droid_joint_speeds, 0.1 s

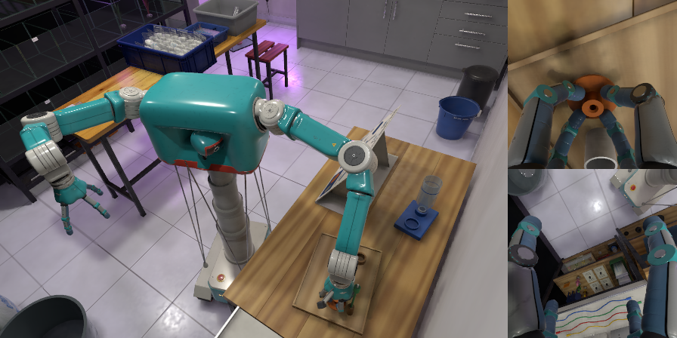R joints 95 50 -65 85 -78 104 147, 494 -189 354, 0 0 -100, 0 100 0, 126, tips 0 -73 123, 72 0 123, 0 72 123, -72 0 123. L joints 63 78 -94 77 -78 56 -66, 440 546 32, 0 0 -100, 28 -96 0, 28, tips 0 21 122, 20 0 121, 0 -20 122, -20 0 121. Torso joints 510. Base. Camera 930 525 1083, -66 -26 -70, -27 96 -10

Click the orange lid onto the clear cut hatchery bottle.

[0.00, 0.00, 0.00, 0.00, 0.00, 0.00, 0.00, 0.00, 0.000, 0.000, 0.000, 0.000, 0.000, 0.000, 0.000, 0.000, 0.000, 0.000, 0.000, 0.000, 0.00, 0.00, 0.00, 0.00, 0.00, 0.00, 0.00, 0.73, 0.000, 0.000, 0.000, 0.000, 0.000, 0.000, 0.000, 0.000, 0.000, 0.000, 0.000, 0.000, 0.000, 0.000, 0.000, 0.00]
